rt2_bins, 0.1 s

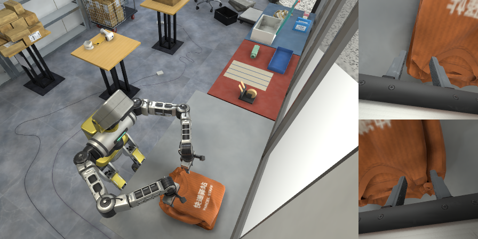R 533 -108 143, 14 1 -99, 11 -99 0, 46. L 513 108 140, 14 1 -99, 12 -99 1, 47. Base. Camera 745 -428 1391, -30 52 -80, 86 51 1

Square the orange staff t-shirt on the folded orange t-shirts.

0 128 128 126 128 128 128 147 128 128 126 128 128 128 146 128 128 128
